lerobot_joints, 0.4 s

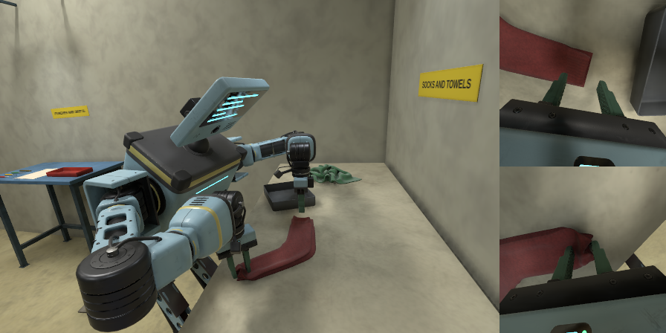R joints 124 40 -93 140 86 -85 137, 339 -122 854, 5 6 -100, -60 -79 -8, 31. L joints 127 59 -87 131 -83 91 -90, 399 227 903, 2 -5 -100, -31 95 -6, 52. Torso joints 333. Base. Camera 697 -600 1326, -51 82 -28, 86 50 -9
{"right_j1.pos": 124.1, "right_j2.pos": 39.7, "right_j3.pos": -92.9, "right_j4.pos": 139.5, "right_j5.pos": 86.5, "right_j6.pos": -84.9, "right_j7.pos": 137.3, "right_grip.pos": 29, "left_j1.pos": 127.3, "left_j2.pos": 58.7, "left_j3.pos": -86.7, "left_j4.pos": 130.5, "left_j5.pos": -82.8, "left_j6.pos": 90.9, "left_j7.pos": -89.7, "left_grip.pos": 48, "t1.pos": 333.4, "forward.pos": 0.0, "left.pos": 0.0, "turn_left.pos": 0.0}

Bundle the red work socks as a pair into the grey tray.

{"right_j1.pos": 123.3, "right_j2.pos": 39.4, "right_j3.pos": -92.6, "right_j4.pos": 138.8, "right_j5.pos": 84.9, "right_j6.pos": -83.7, "right_j7.pos": 137.1, "right_grip.pos": 10, "left_j1.pos": 127.3, "left_j2.pos": 58.6, "left_j3.pos": -86.7, "left_j4.pos": 130.5, "left_j5.pos": -82.8, "left_j6.pos": 90.9, "left_j7.pos": -89.7, "left_grip.pos": 48, "t1.pos": 333.3, "forward.pos": 0.1, "left.pos": 0.0, "turn_left.pos": 0.0}
